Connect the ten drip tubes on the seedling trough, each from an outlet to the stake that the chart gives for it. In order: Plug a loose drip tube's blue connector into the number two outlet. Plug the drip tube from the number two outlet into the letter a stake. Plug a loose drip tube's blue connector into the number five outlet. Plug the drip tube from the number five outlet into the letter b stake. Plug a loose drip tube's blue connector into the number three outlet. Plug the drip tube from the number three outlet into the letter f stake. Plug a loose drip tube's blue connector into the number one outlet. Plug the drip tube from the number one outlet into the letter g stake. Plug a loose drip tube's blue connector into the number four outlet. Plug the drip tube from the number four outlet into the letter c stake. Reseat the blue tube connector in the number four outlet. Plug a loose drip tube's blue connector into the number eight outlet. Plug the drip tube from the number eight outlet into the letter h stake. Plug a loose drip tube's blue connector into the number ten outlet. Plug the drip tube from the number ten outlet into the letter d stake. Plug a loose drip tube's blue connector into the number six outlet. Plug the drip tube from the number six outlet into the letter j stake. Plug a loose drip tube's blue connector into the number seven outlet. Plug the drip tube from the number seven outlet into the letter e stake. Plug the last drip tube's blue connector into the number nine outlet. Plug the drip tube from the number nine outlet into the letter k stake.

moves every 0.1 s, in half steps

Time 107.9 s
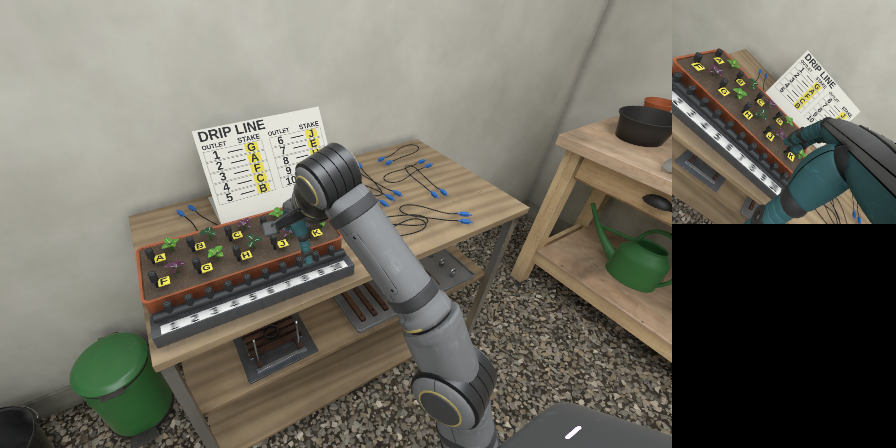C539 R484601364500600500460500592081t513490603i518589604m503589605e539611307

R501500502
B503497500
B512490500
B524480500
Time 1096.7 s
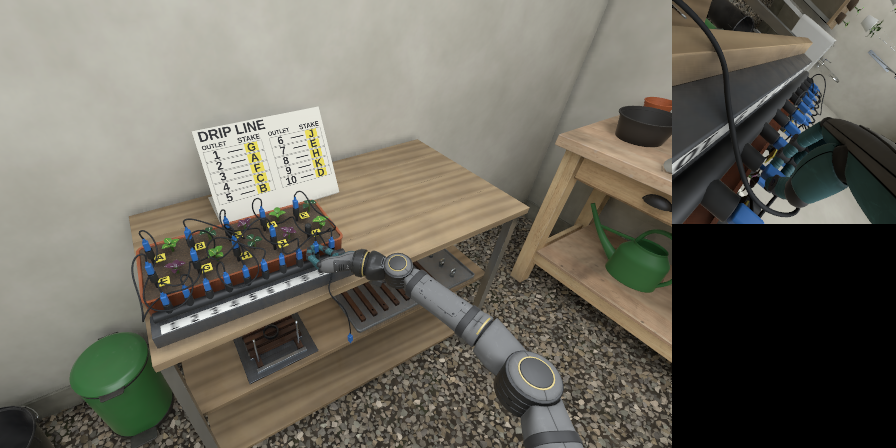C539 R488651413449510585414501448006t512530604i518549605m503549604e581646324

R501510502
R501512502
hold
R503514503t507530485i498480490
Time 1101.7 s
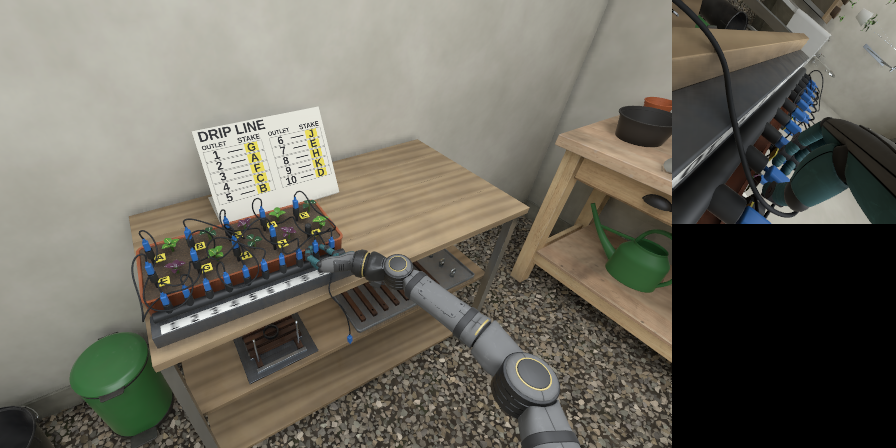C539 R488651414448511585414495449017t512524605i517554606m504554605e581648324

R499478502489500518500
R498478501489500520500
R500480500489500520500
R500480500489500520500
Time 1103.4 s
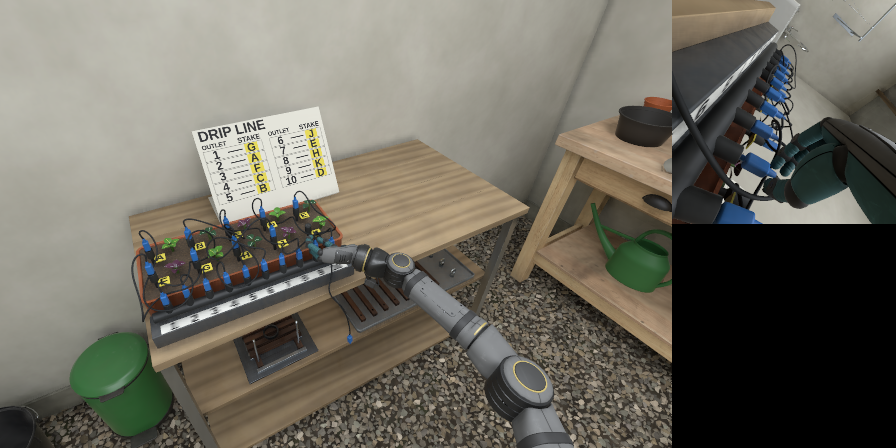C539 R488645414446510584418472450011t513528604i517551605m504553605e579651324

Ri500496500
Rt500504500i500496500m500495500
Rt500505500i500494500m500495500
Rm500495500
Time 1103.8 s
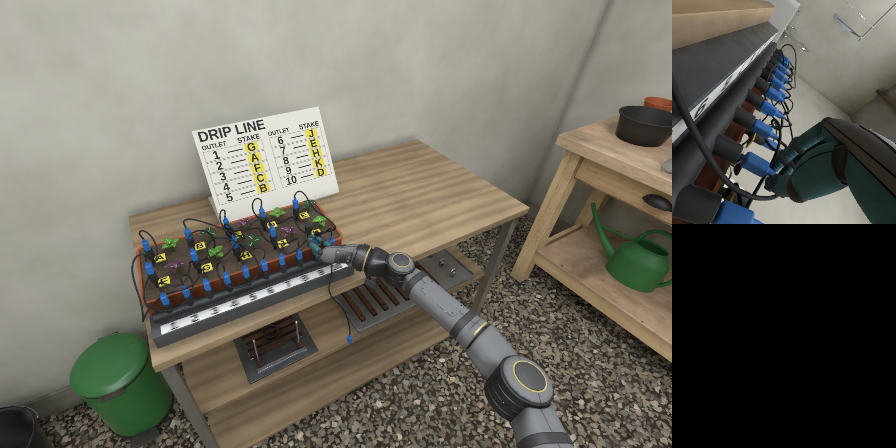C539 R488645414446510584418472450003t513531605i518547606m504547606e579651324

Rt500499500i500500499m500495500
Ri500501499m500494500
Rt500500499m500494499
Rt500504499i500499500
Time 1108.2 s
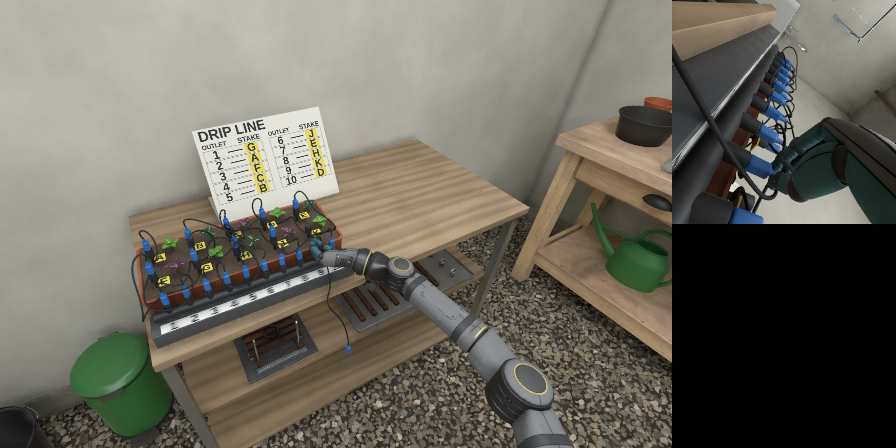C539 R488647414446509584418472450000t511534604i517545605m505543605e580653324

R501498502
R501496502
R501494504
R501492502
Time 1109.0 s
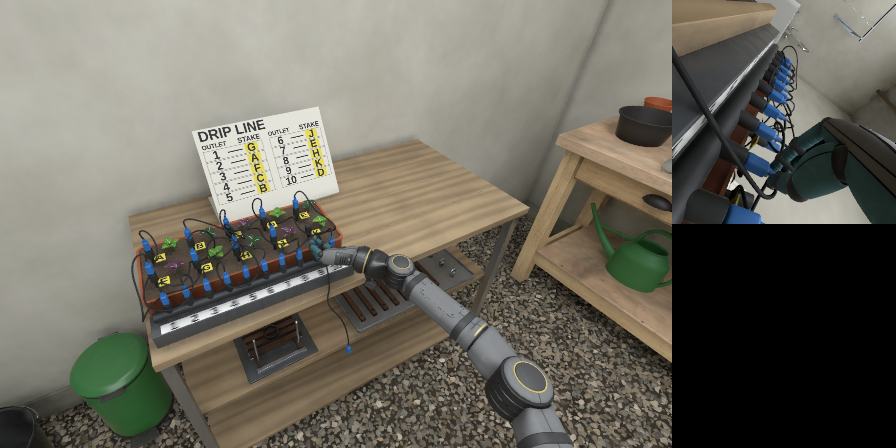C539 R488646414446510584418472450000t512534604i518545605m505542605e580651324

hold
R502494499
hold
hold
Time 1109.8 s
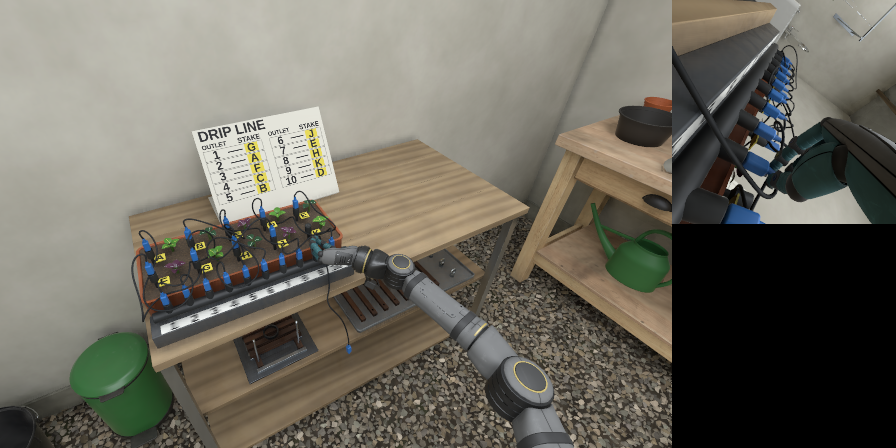C539 R488646414446510584418472450000t513534604i518546605m503541603e580651324

Rt500489501i499510500m501514502
Rt499487501i500510500m501516502
Rt499489501i500508500m500509501
Rt500496500i500502500m500503500
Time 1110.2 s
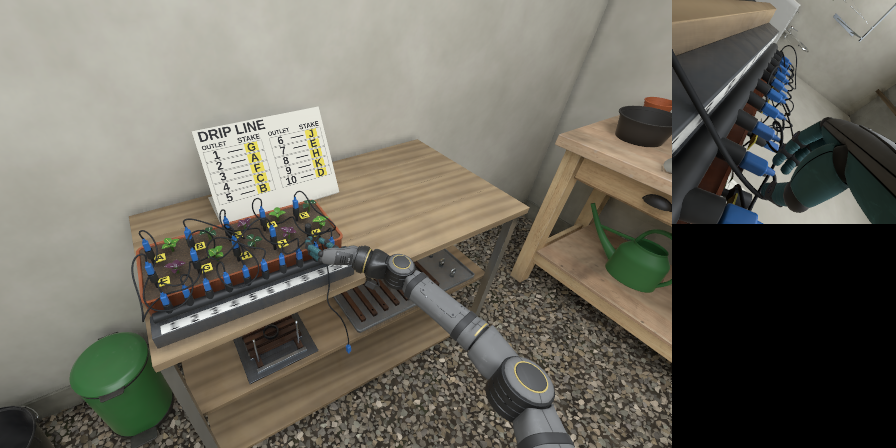C539 R488646414446510584418472450021t512522605i518556605m504556605e580651324

hold
Rt501501500m500499500
hold
hold
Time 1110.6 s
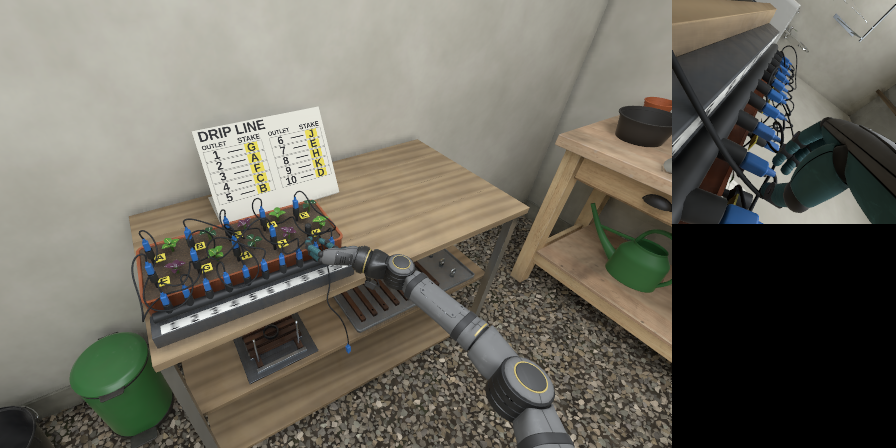C539 R488646414446510584418472450020t513523604i518556605m504556605e580651324

R509498489
R518498476
R530498454499500498500
R537496435501500496500t500498500i500502500m500502500
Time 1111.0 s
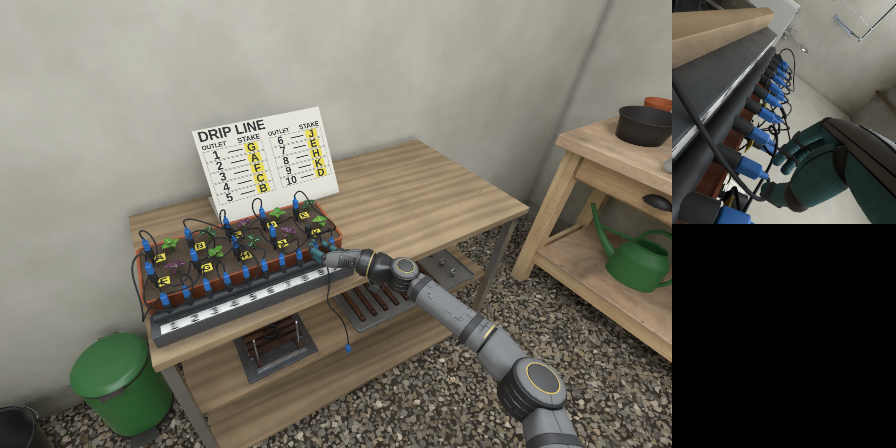C539 R490646411446510584418473451020t513523604i518555605m504556605e585652324

R539496413500500487500
R537498399502500479500t500497500i500503500m500503500e609450472
R531504391501500466500t500497500i500503500m500503500
R524512391501502460500
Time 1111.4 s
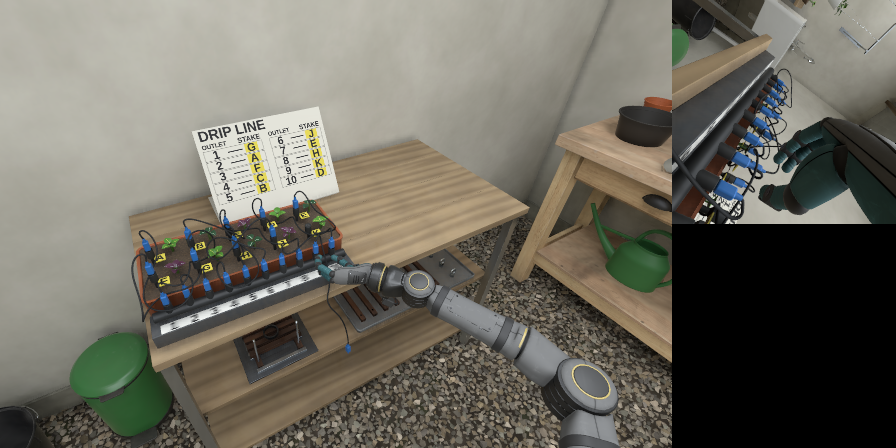C539 R496645396448515584415482451026t513520604i518559605m503559605e601646320

R518528399500502458500t500497500i500503500m500503500
R513550411497502461500i500502500m500502500
R508576435493500469500
R503596460489500478500
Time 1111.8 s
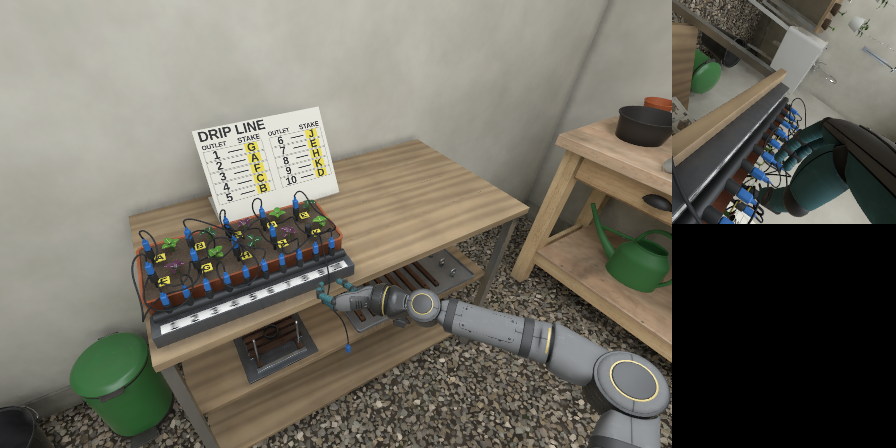C539 R498653383453525585412498452031t513518604i518561605m503561605e608630314

R499608482488500487500
R497614490487500491500
R495610491488500493500
R497602490488500493500
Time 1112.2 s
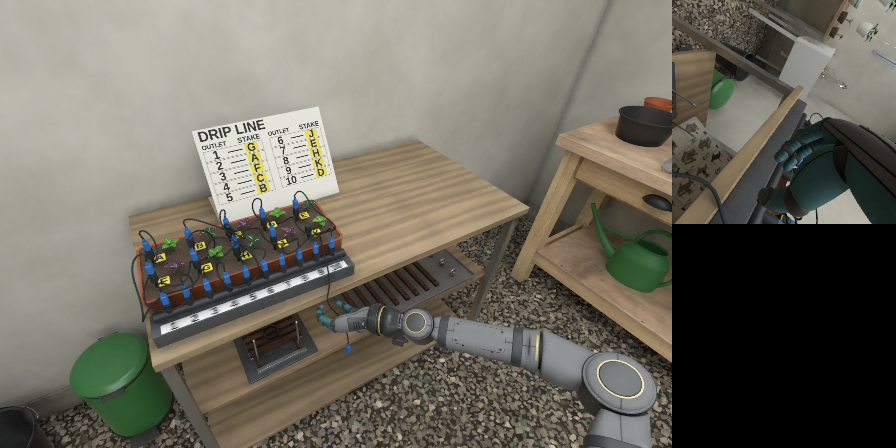C539 R497670381454533583412500452031t513518604i518561605m503561605e607634316

R497586490490500495500
R500566492
R501542496495500497500
R501522498
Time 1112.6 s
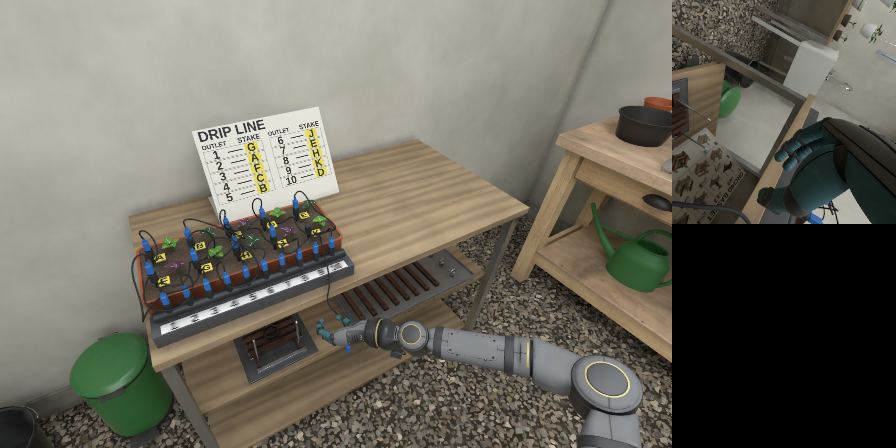C539 R497680380455537581412500452031t513518604i518561605m503561605e606639317

hold
hold
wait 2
R500502500
R500512500e500512500
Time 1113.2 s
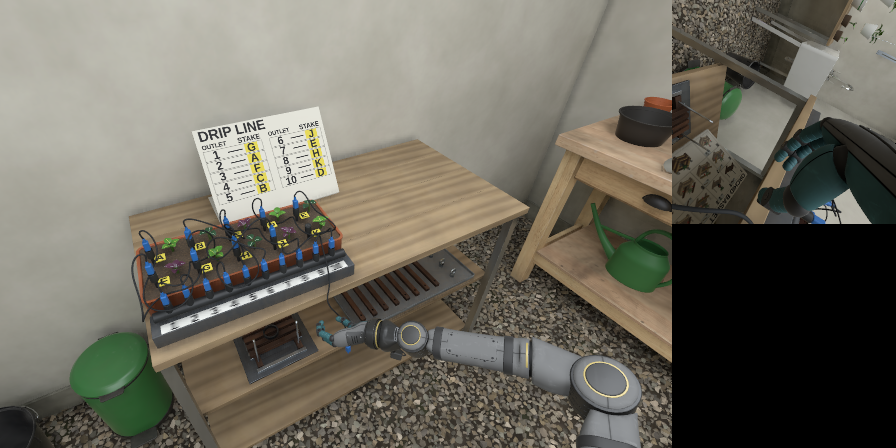C539 R497681379455537581412500452031t513518604i518561605m503561605e606639318

R500530500e500530500
R500548500e500548500
R500566500e499566502
R500572500e501570502
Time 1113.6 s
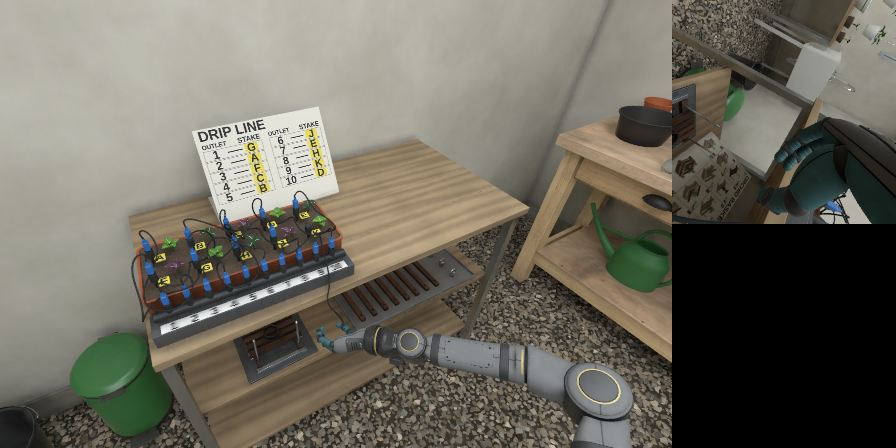C539 R497688379455537581412500452031t513518604i518561605m503561605e606645318

R500566500e501566502
R500560500e500560500
R500558500e500558500
R500556500e500556500
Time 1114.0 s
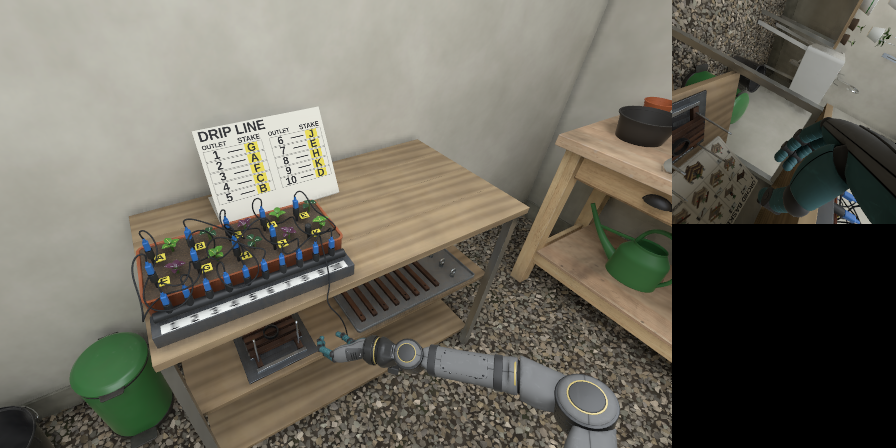C539 R497698379455537581412500452031t513518604i518561605m503561605e606655318

R500552500e500554500
R501556502e500558500
R501556502e498558501
R501548502e499550498
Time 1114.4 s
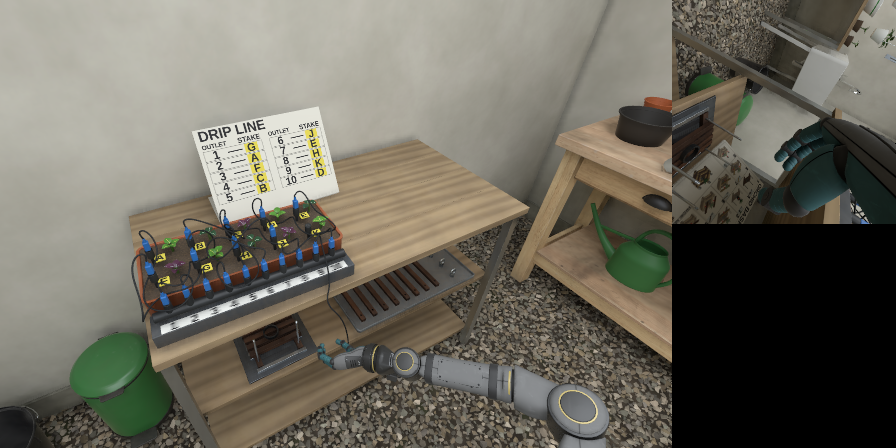C539 R497707379455537581412500452031t513518604i518561605m503561605e606663318

R500532500
hold
hold
hold
hold
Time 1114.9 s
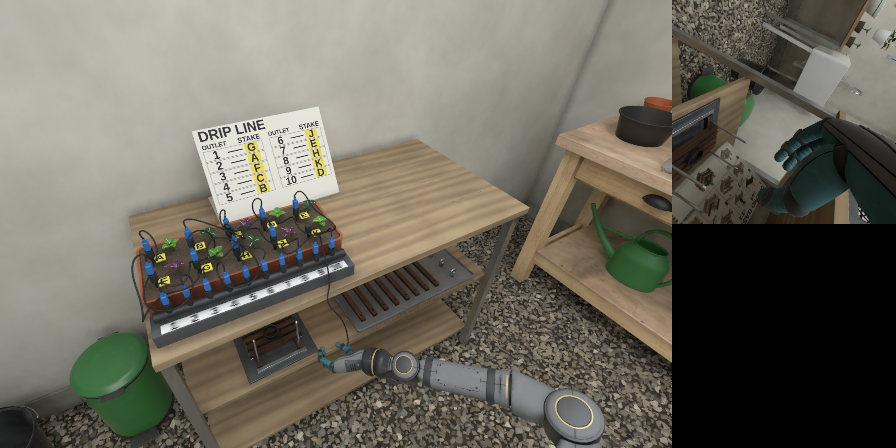C539 R497709379455537581412500452031t513518604i518561605m503561605e606667318

R511510501502498499500
R524520503504496501500t500498500i500501500m500501500
R542536509507492502500
R555550511511490503500t500498500i500502500m500502500
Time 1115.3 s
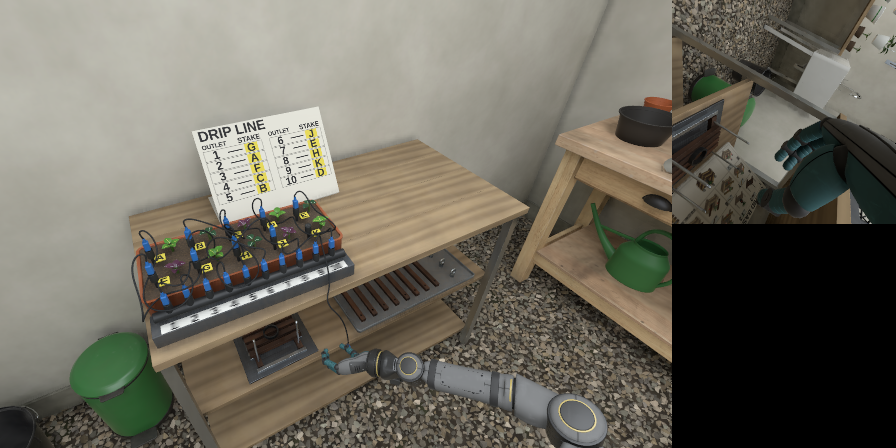C539 R500712380454536581413500450033t513517604i518562605m503562605e609671317

R568564513514486504500t500498500i500502500
R575572515516486506500t500498500i500502500m500502500e550634458
R580578518516484506500t500498500i500502500m500502500
R577578521516484506500t500498500i500502500m500502500
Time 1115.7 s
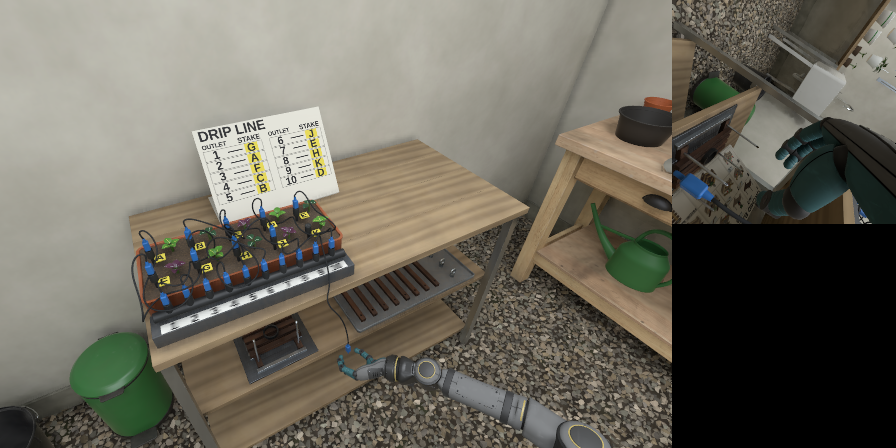C539 R511723382446527580417502444037t513514604i518564605m503564606e616689312

R557576531514488504500
R531570541509490504500
R505560544
R491544540
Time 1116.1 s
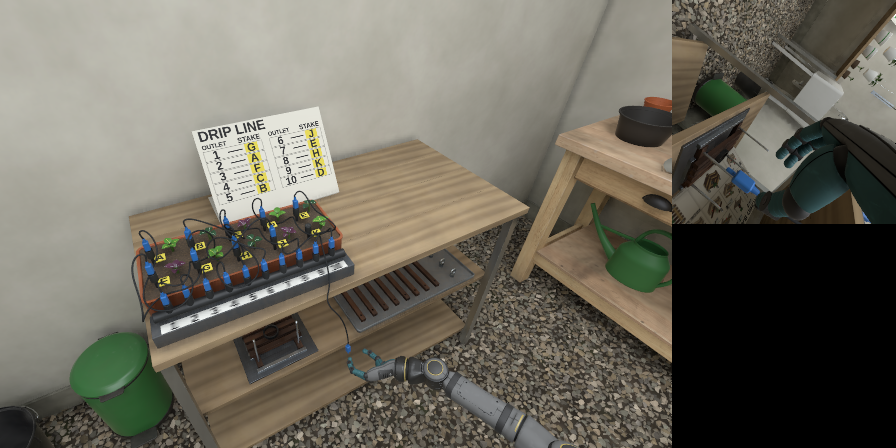C539 R516733388441522578421504439039t512513604i518565605m503565606e614703308

R489528526
R492514515
hold
hold
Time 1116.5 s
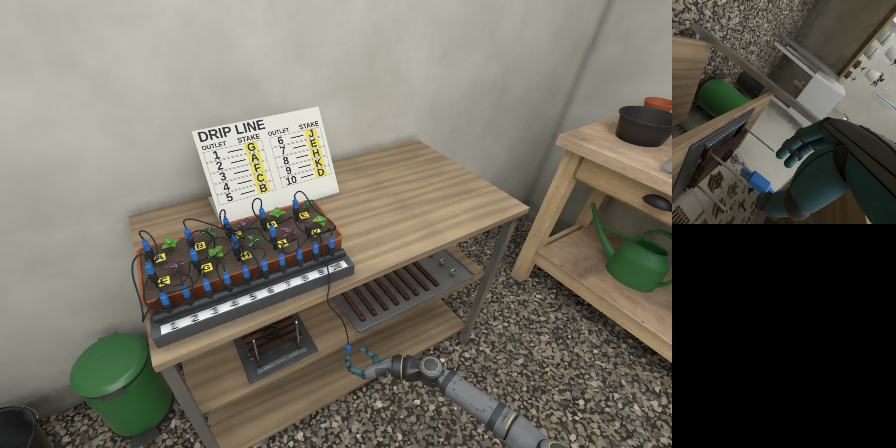C539 R515735390441522578421504439039t512513604i518565605m503565606e610706310

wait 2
R496498501499504498500t500503500i500499500m500499500
R495498504495508497500t501507499i500496499m500497499
R488496508491514496500t500504500i500495500m500495500
R484496511488518493500t500503500i500498500m500498500
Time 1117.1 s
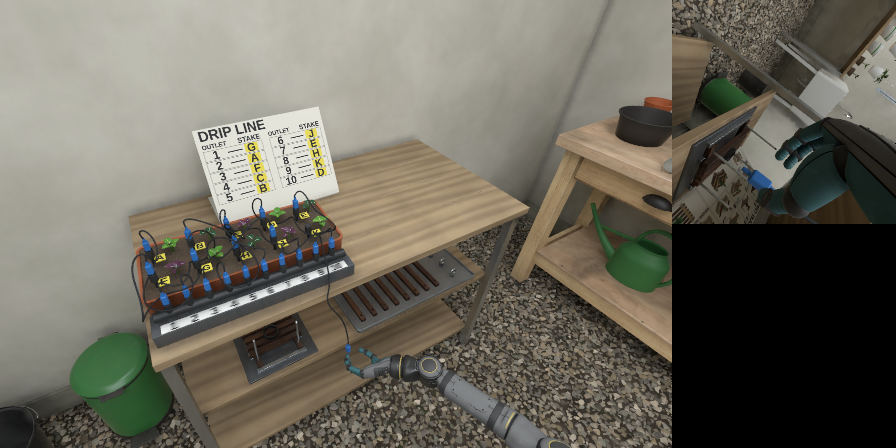C539 R514735391444524579419504442032t513518604i518562605m503563605e610704310

R480498516486520494500t500507499i500496500m500497500
R476498519488518493500t500503500i500497500m500496500
R480504523491514496500t500503500m500498500
R481506522495508497500t500507499i500494499m500496499
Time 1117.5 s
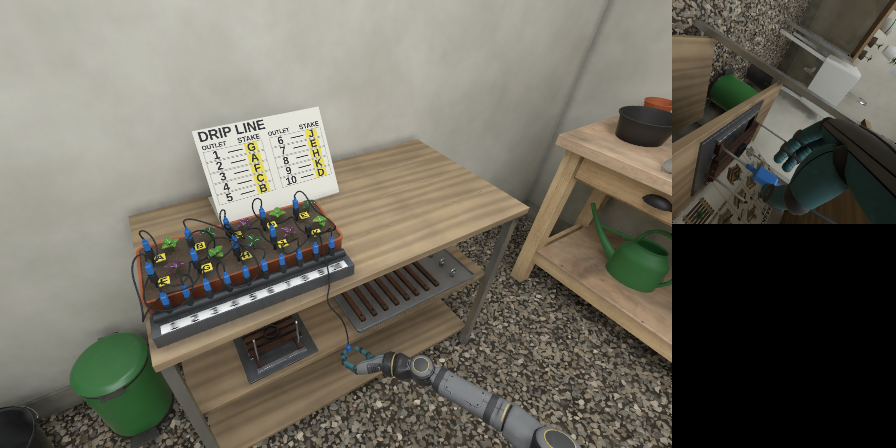C539 R512735394453531582414503449024t513522604i518559605m503559605e608699314

R487506520t500499500i499500500m500499500
R490506515t500505499i500497499m500497499
Rt500496501i500502501m500500501
R497502505
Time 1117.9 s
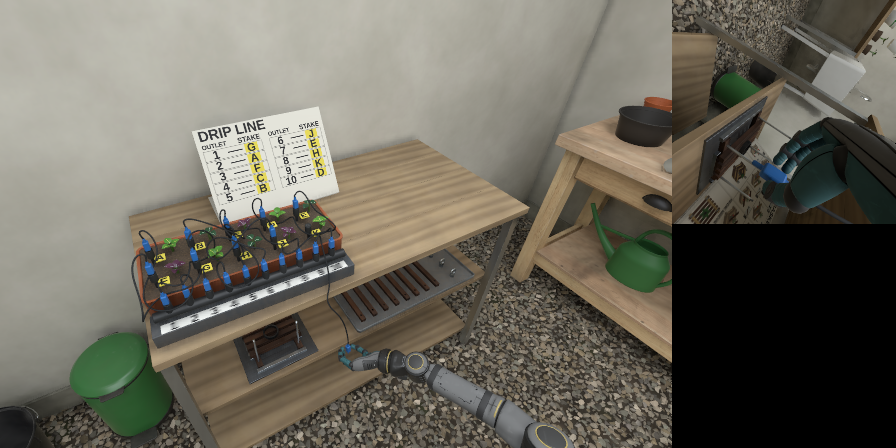C539 R510736396454533583413503451019t513525603i518556604m503557605e605699315

hold
Rm500501500
hold
Rt500499500
Rt500503500i500497500m500496500
Rt500505500i500494500m500494500
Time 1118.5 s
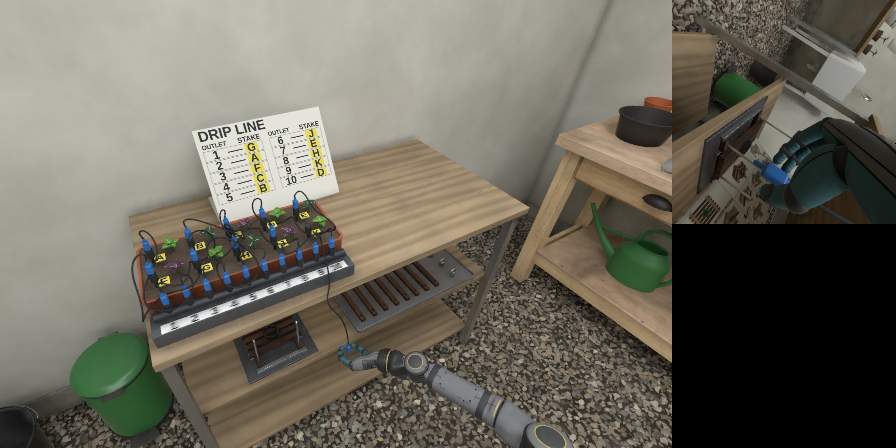C539 R510737397454532583413503451022t513522604i518557606m503556606e605699315

hold
Rt500504500i500494500m500494500
Rt500504500i500494500m500494500
Rt500504500i500494500m500494500
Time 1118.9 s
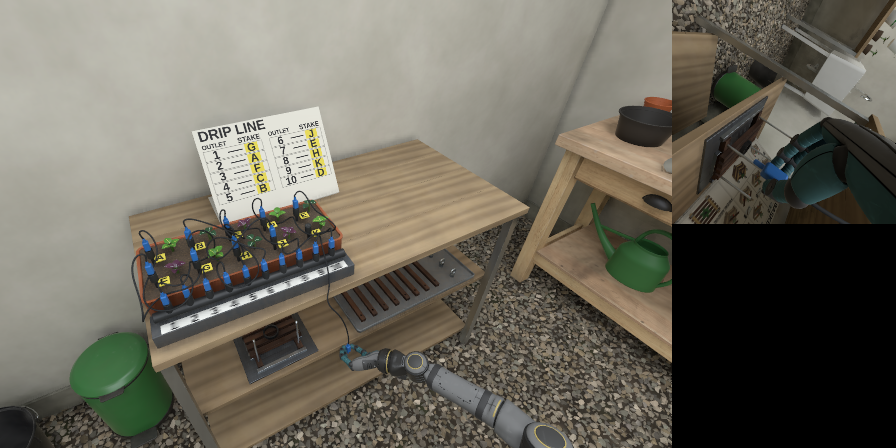C539 R510737397454532583413503451011t513526605i518550606m503550606e605699315

Rt500499500m500499500
Rt500507498i500496498m500498498
Rt501514495i499493496m500496497
Rt502519493i499491496m500495497
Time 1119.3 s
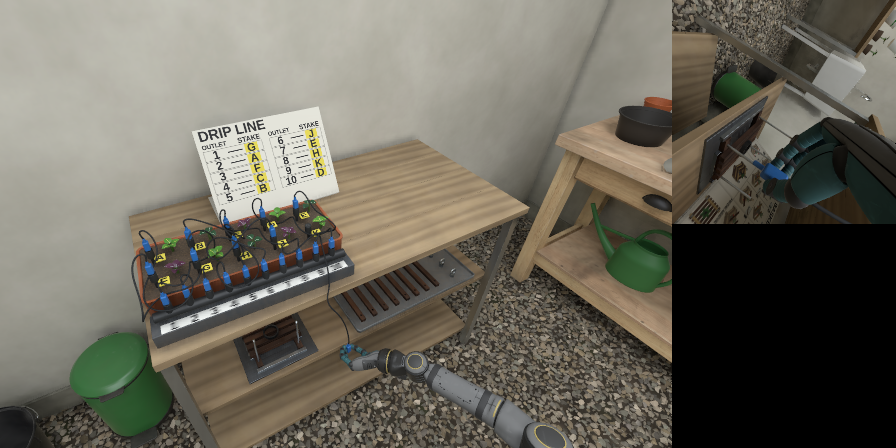C539 R510737397454532583413503451009t513527604i518548605m503549605e605699315

Rt502517494
Rm501494498
Rt501515495i499489496
R500496500
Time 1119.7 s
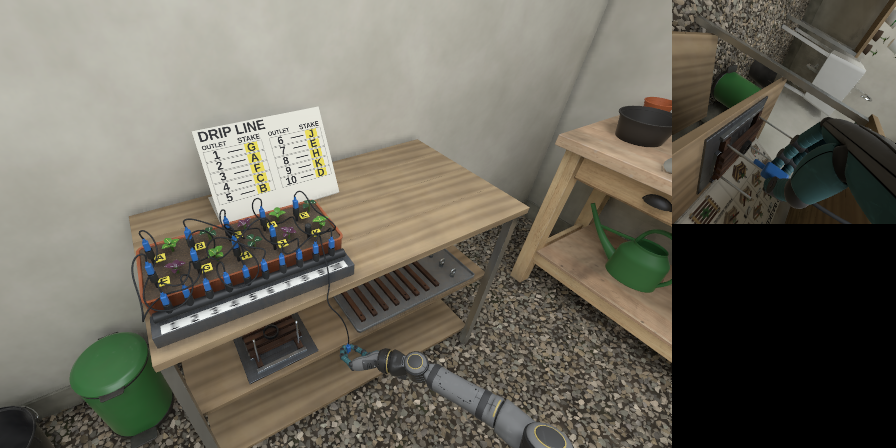C539 R510737397454532583413503451008t513528604i517549605m504549606e605699315

R497482497500502500500
R492464494501504502500
R485438492501506502500
R481414491502506501500
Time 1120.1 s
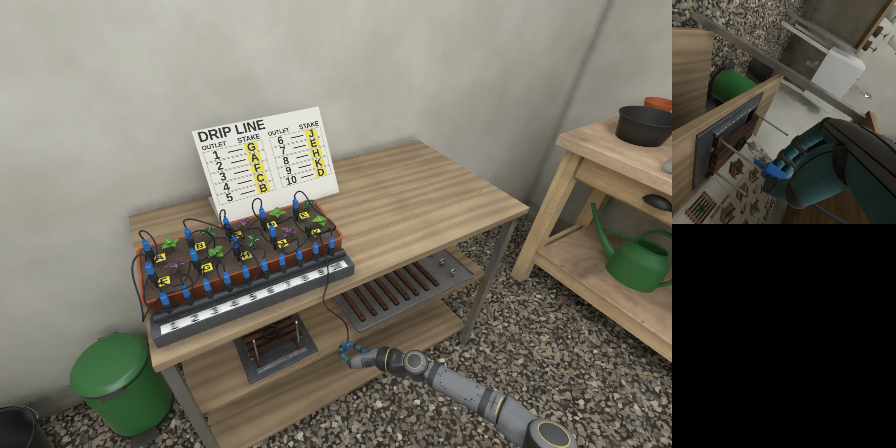C539 R509731396456532584412502452008t513528604i517549605m504549606e606696316

R482390489502506501500
R483372486503506503500
R485362486503506503500
R485360486503506503500
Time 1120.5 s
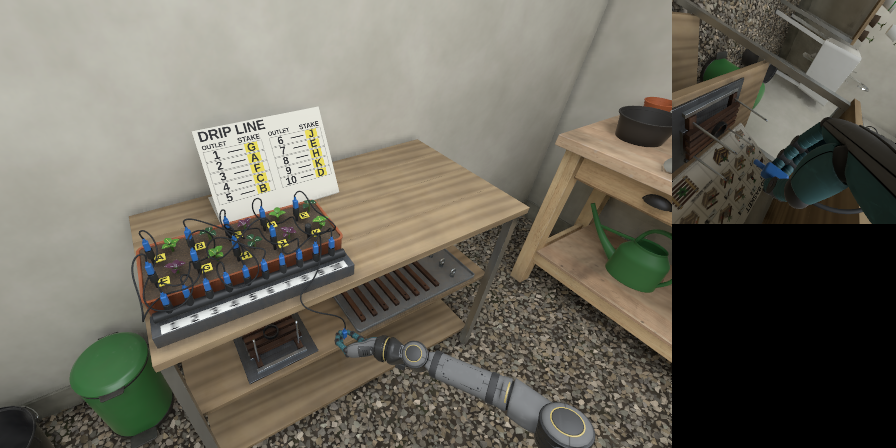C539 R506712394458530586410502455008t513528604i517549605m504549606e608682318

R485358486502506501500
R485356486502506501500
R485354486502506501500
R486356487503506503500
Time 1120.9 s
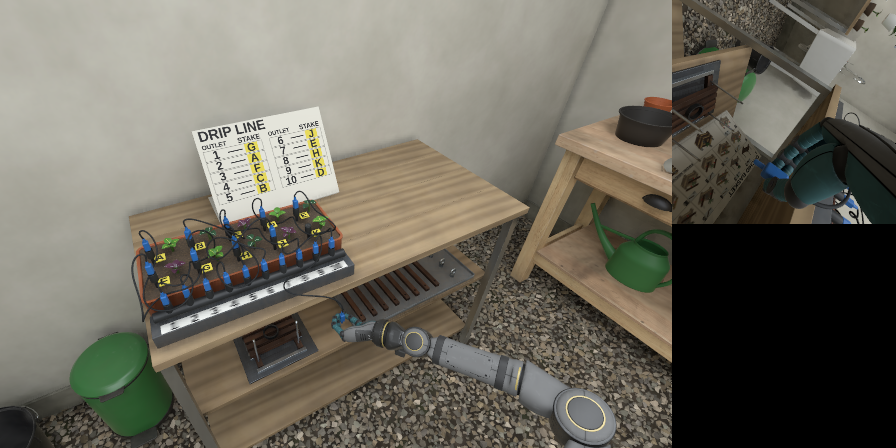C539 R504691392461529587409502458008t513528604i517549605m504549606e608663316

R484358488503506503500
R487358491501506504500
R488358495501506502500
R489356499
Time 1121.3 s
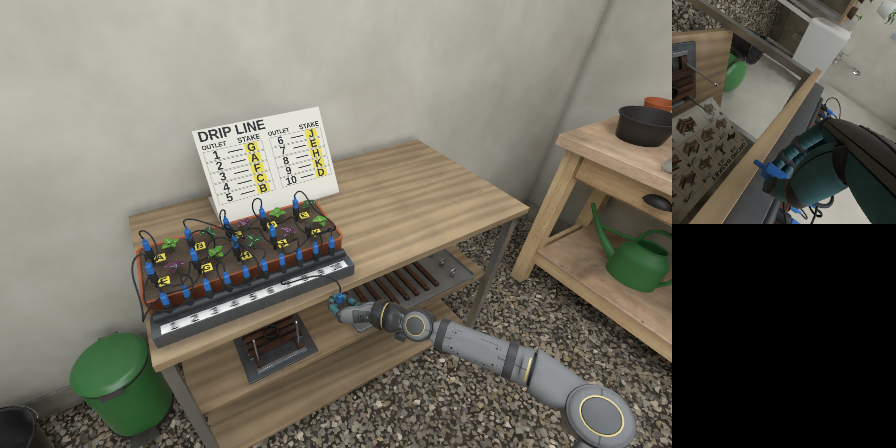C539 R502672391463528589408501461008t513528604i517548605m504549605e604648311

R489358505
R489358512502502501500e454438470
R488358516
R487358518
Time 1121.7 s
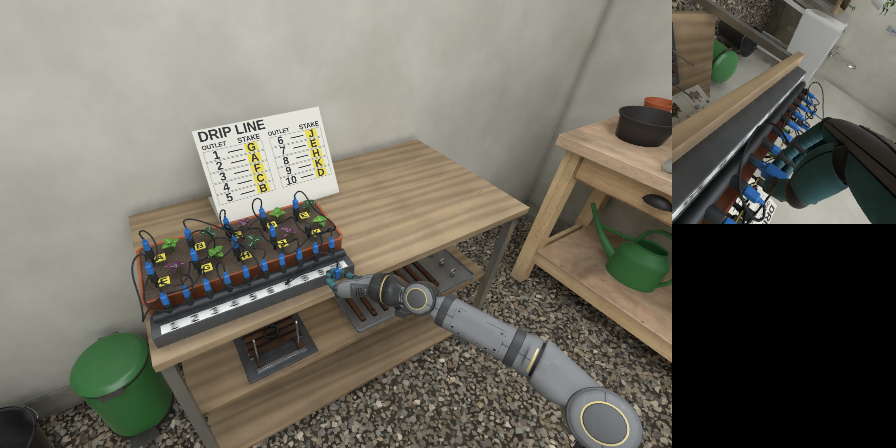C539 R501649393464527589407501462008t513528604i517548605m504549606e598638307

R487364518
R488376516
R493398512
R495422510
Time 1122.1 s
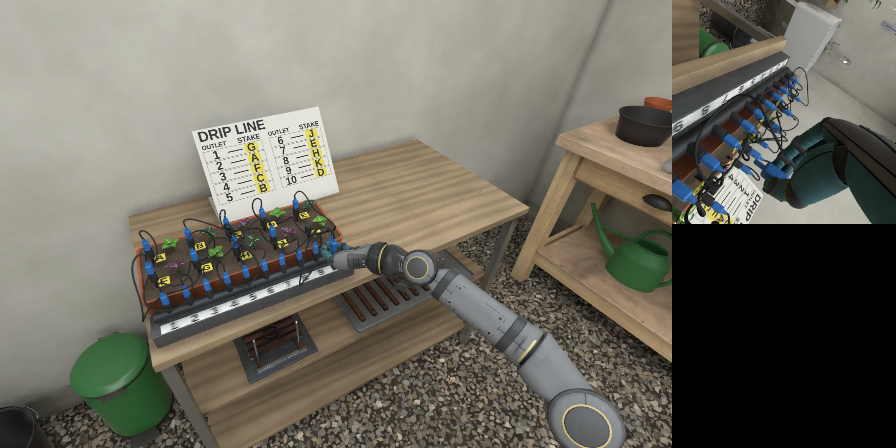C539 R499631395464527589407501462008t513528604i517548605m504549606e589633305

R498450507
hold
hold
hold
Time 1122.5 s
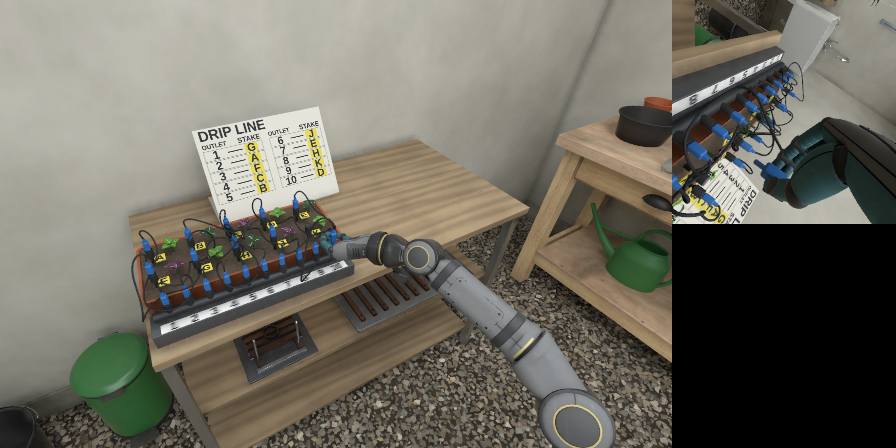C539 R499626396464527589407501462008t513528604i517548605m504549606e586633305

hold
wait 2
R500490500e501492502
R500476500e501478502
R500456500e498460501
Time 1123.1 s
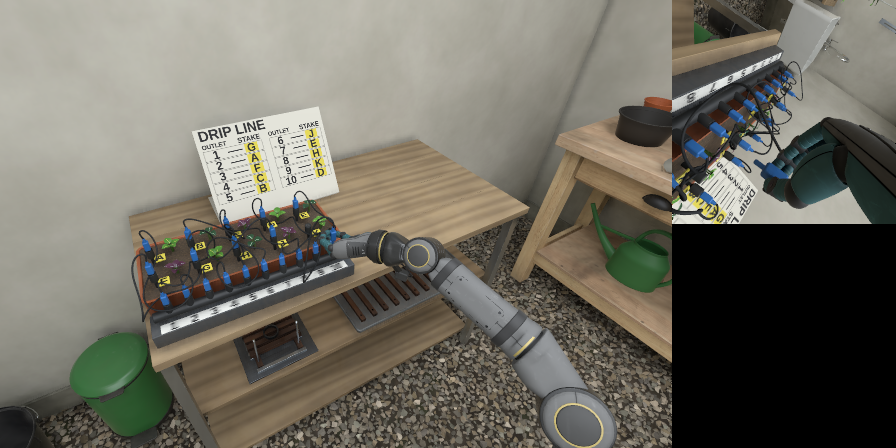C539 R498624396464527589407501462008t513528604i517548605m504549606e586632306

R502440499e494448500
R502434501e494444500
R502436499e494444500
R501442502e496446501
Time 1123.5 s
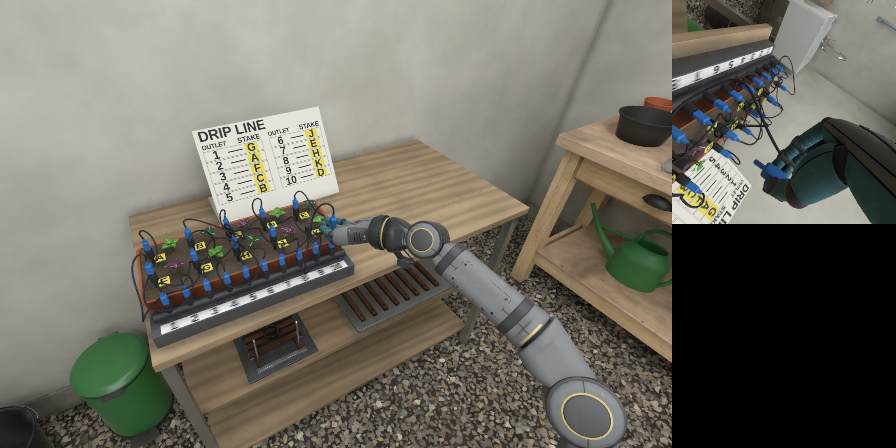C539 R499615396464527589407501462008t513528604i517548605m504549606e585624305

R500444500e498446501
R500444500e499446502
R500446500e501446502
R502444499e501444502
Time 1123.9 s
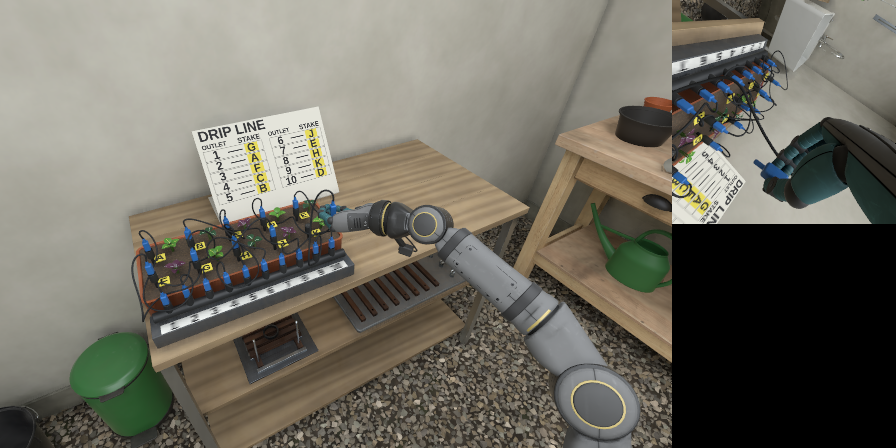C539 R498607396464527589407501462008t513528604i517548605m504549606e585616305

R502444501e500444500
R502444501e500444500
R501452502e502444501
R500466500e507454502
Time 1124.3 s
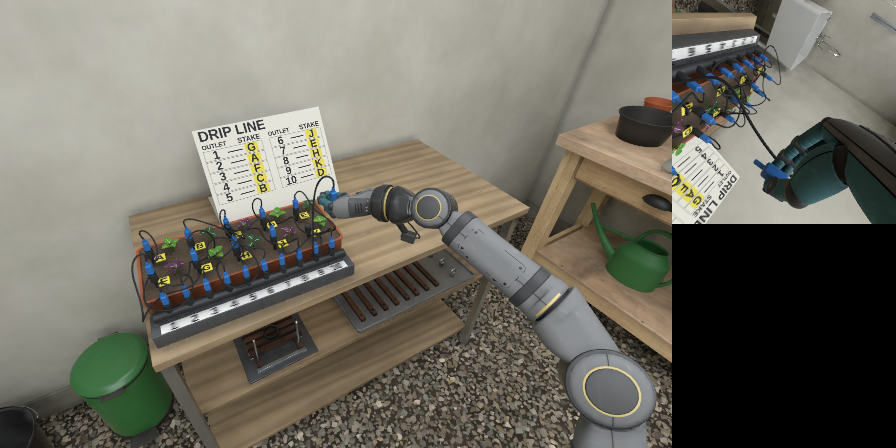C539 R499599396464527589407501462008t513528604i517548605m504549606e585608305

hold
Rt500515495i501490496
hold
hold
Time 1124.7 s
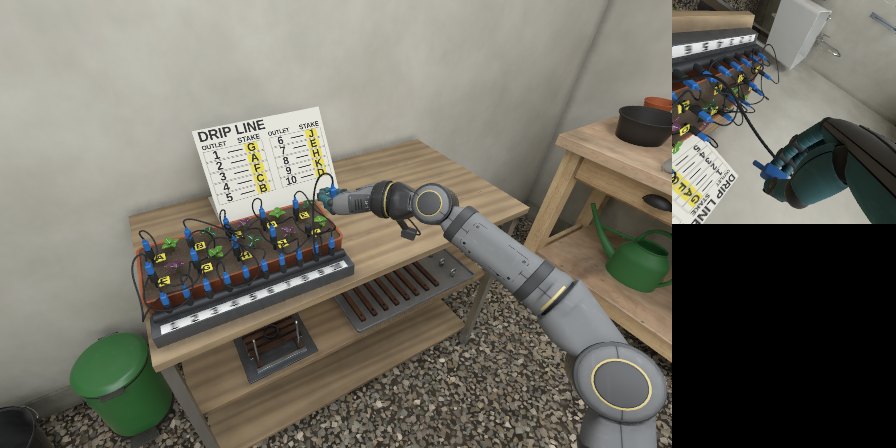C539 R499597396464527589407501462008t512528604i519548605m504549606e586604306

Ri499492497m499494497
hold
B506500500
B519501501
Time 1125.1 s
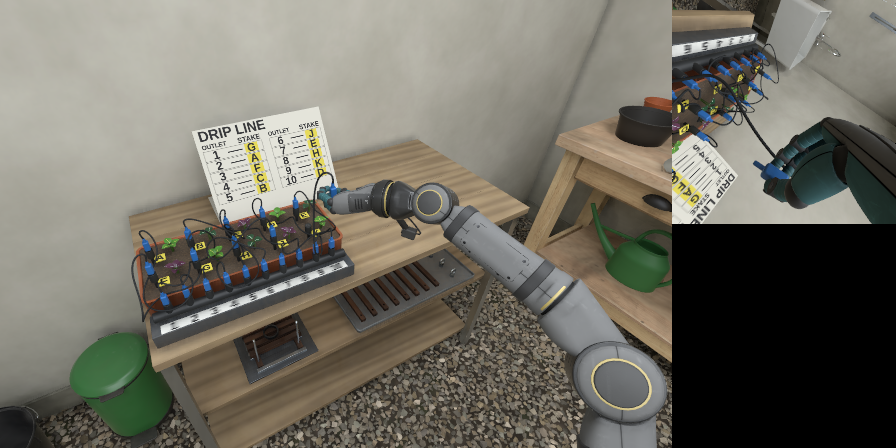C539 R498597396464526589407501462008t512528604i518548605m503549605e585605306

B536501501
R496504507498500499500 B549502502
B556502502
B556502502
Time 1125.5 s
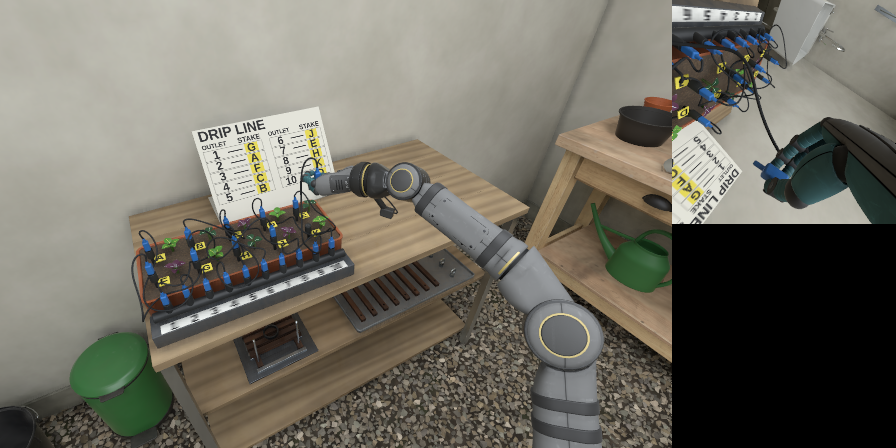C539 R489597414464527589408501462008t512528604i518548605m502549605e577605322

B548501501
B533501501
B516500500
hold
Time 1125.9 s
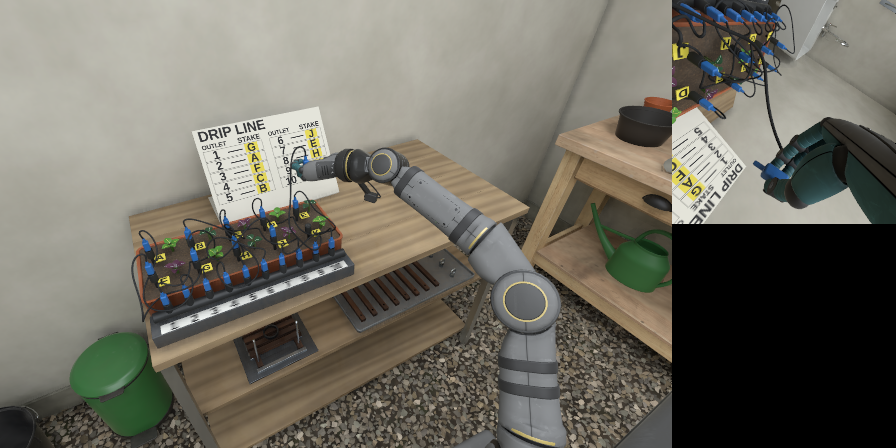C539 R483598425464528589408501462008t512528604i518548605m502549605e571604335

hold
hold
R501500502
hold
hold
